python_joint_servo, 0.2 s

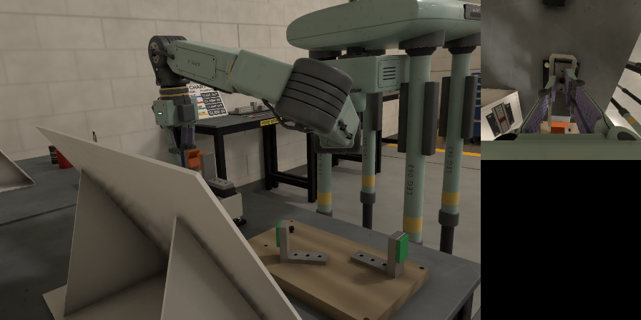R joints -36 106 66 116 64 103 -3, 574 -170 127, -1 0 -100, -99 -12 1, 14. Torso joints 591. Base. Camera 934 523 315, -59 -77 -24, -78 62 -7
arm.servo_j([-0.627, 1.856, 1.151, 2.019, 1.115, 1.802, -0.058])
arm.gripper.move(0.014)
torso.move(0.591)
base.move(0.000, 0.000, 0.000)

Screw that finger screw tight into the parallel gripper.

arm.servo_j([-0.639, 1.881, 1.165, 2.019, 1.100, 1.777, -0.185])
